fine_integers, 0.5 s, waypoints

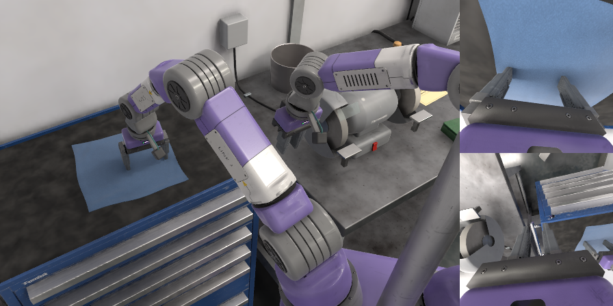R 327 231 1107, 15 15 -98, -70 71 0, 27. L 329 605 976, 17 13 -98, -59 81 0, 94. Camera -445 188 1808, 70 17 -69, 23 -97 0
32748,23141,110721,-11207,27266,1197,2653,32857,60510,97581,-9173,27912,980,9397

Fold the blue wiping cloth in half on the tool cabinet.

32797,23224,110691,-11218,27271,1253,2653,36382,55417,97183,-9219,27910,978,9400
